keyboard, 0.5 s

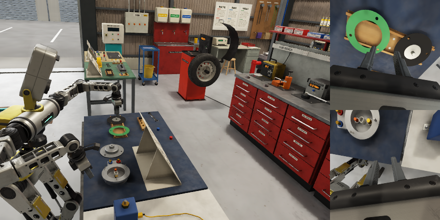R -296 709 845, 21 93 30, 61 12 -78, 29. L -310 760 1572, 0 100 0, -43 0 90, 42. Base. Camera 886, 3 41 91, 100 -6 0

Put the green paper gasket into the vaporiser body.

L> d2 f49
